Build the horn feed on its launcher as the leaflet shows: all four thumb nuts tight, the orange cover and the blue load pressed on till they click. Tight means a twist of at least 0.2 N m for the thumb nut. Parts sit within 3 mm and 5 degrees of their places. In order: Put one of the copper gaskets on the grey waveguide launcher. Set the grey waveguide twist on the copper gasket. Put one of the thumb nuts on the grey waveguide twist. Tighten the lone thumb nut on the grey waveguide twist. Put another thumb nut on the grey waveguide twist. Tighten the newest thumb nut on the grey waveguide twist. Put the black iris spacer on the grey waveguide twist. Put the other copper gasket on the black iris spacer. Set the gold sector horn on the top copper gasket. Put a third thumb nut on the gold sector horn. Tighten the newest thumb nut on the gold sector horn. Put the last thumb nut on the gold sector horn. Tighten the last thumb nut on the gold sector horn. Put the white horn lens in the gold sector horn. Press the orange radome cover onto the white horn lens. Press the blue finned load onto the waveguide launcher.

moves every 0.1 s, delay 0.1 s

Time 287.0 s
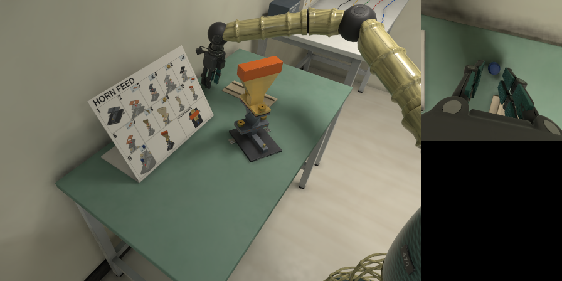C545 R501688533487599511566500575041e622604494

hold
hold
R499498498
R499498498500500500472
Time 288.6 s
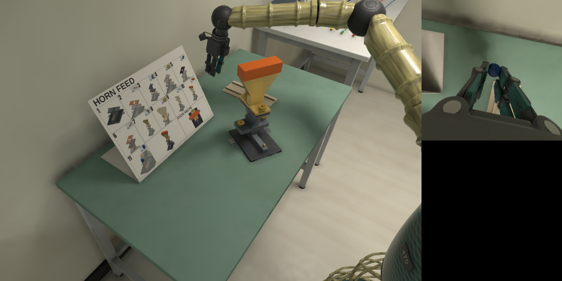C545 R507664528487598512569500572022e632597495

R529450468500507499500e532496503
R532454465500508499500e533501504
R533456464499508499500e530505504
R534457464499508498500e527513505
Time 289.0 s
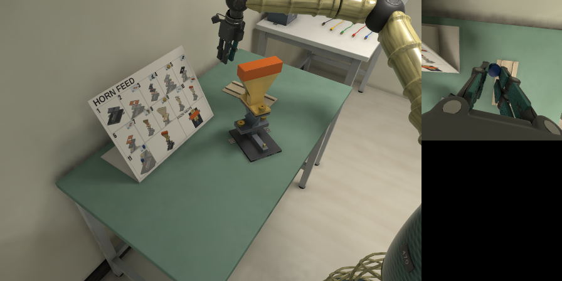C545 R520643514488598514576501565022e646597496

R535458465499508498500e522516505
R534459465499508499500e518517505
R533460463499508499500e512512503
R531462460499508498500e507508502
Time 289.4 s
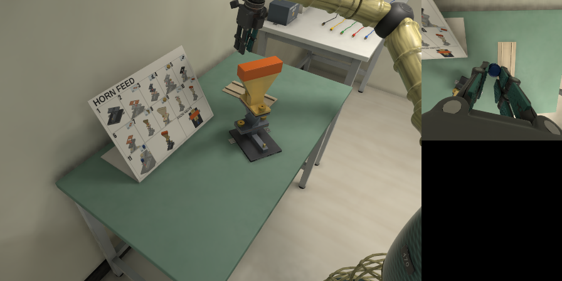C545 R534624498489598515583501555022e655604499

R527464454499509498500e502500500
R524466448500510499500e500491498
R520470442500510499500
R516474438499510499500
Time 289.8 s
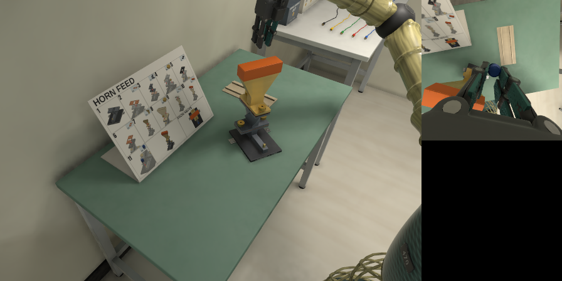C545 R545610477491598516590501543022e655601498

R512478436499510499500
R511481436499510499500
R511485437499510499500e490471489
R511493439499510499500e489472489
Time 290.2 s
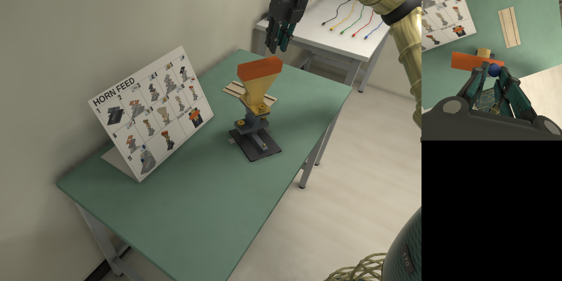C545 R550601450494598518596500529022e652587493

R509514447499509499500e490481492
R507534454499508499500
R504551470
R502561487498502500500
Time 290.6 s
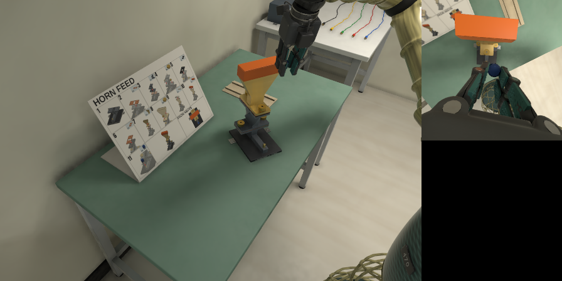C545 R553613431497598519598499518022e649583491

R501566497e499531512
R500566500e498533512
R499566499e498529510
R500564498e498526508
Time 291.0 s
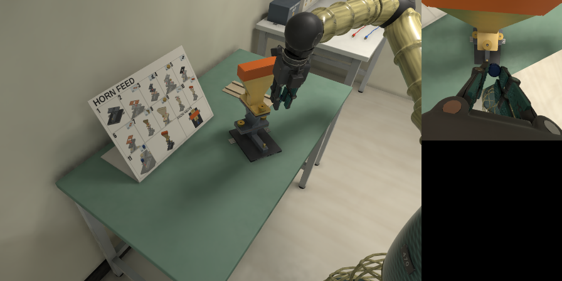C545 R553642430497598517598499518022e648595496

R501561499
R500555500
R500544499
R500532499
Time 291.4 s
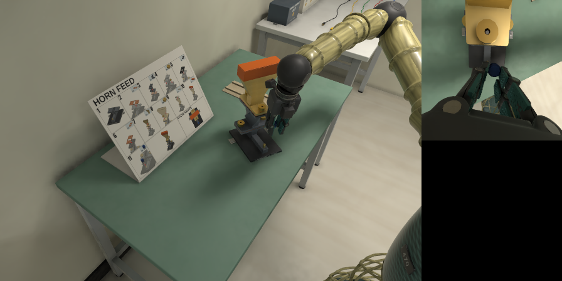C545 R553666430497599517598500518022e646603498

R500517499
hold
hold
hold
hold
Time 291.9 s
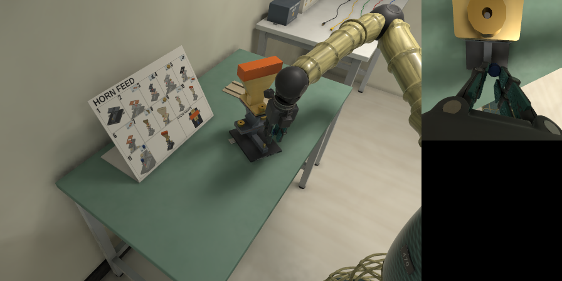C545 R553670430497599517598500518022e646604498

R497505499
R494510498
R493513497
R494513497e490500499
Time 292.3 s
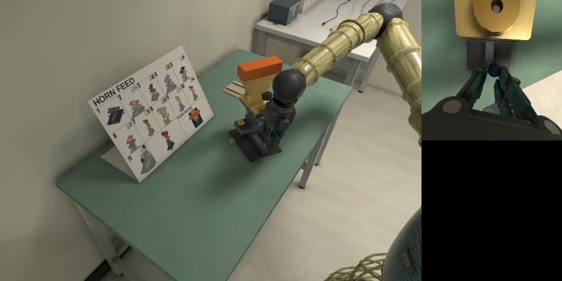C545 R551674430497599517598499518022e643602498

R496510498
R498506499
R500503499
hold
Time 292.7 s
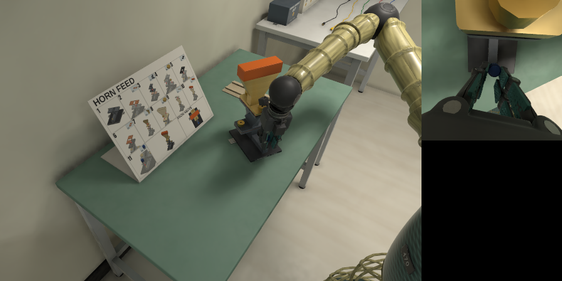C545 R550677429497599517598500518022e641603498

hold
R500499500
hold
R499501501
R499504502
R499505502
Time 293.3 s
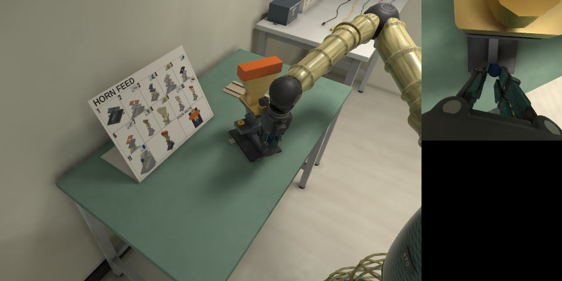C545 R550678430497599517598500518022e642603498

R499504501
R499505500
R500506500
R500505500
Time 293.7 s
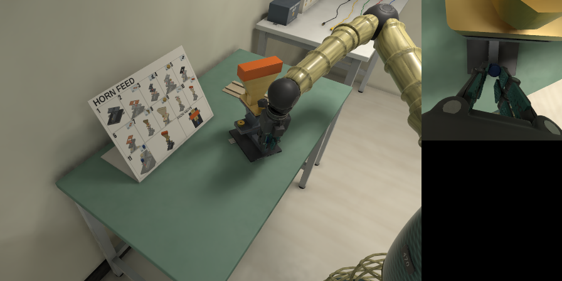C545 R550680430497599517598500518022e641604498

R500505500
R500505500
R500504500
hold
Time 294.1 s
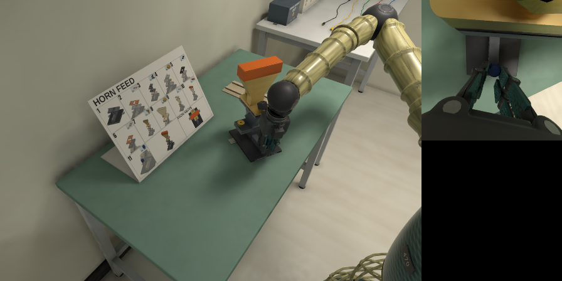C545 R550682430497599517598500518022e641604498

hold
R500501500
R500499501
hold
R500498500
